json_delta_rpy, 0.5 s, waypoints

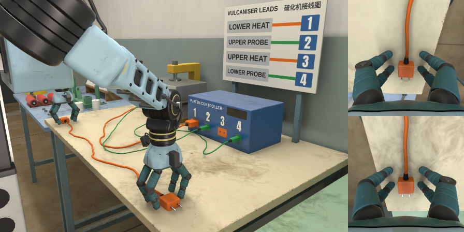R 211 -387 18, 0 0 -100, 100 1 0, 51, tips 18 -34 131, 19 33 131, -19 34 131, -19 -34 131. L 206 414 20, 1 0 -100, -100 -4 -1, 53, tips 18 34 131, 19 -35 131, -19 -34 131, -19 35 131. Base. Camera -110 -878 375, 56 78 -27, 81 -59 -1

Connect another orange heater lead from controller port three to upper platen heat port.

{"right": {"position": {"x": 0.1, "y": 2.8, "z": -1.1}, "grip": 0.34, "thumb": {"thumb_x": 0.0, "thumb_y": 7.1, "thumb_z": 0.0}, "index": {"index_x": 0.0, "index_y": -6.7, "index_z": 0.1}, "middle": {"middle_x": 0.0, "middle_y": -6.7, "middle_z": 0.0}, "ring": {"ring_x": 0.0, "ring_y": 6.7, "ring_z": 0.0}}, "left": {"position": {"x": -0.1, "y": -0.9, "z": -3.5}, "rotation": {"roll": 0.0, "pitch": 0.0, "yaw": -1.0}, "grip": 0.37, "thumb": {"thumb_x": 0.0, "thumb_y": -7.1, "thumb_z": 0.0}, "index": {"index_x": 0.0, "index_y": 6.4, "index_z": 0.0}, "middle": {"middle_x": 0.0, "middle_y": 6.4, "middle_z": 0.0}, "ring": {"ring_x": 0.0, "ring_y": -6.7, "ring_z": 0.1}}, "base": {"forward": 0.1, "left": 0.0, "turn_left": 0.0}}
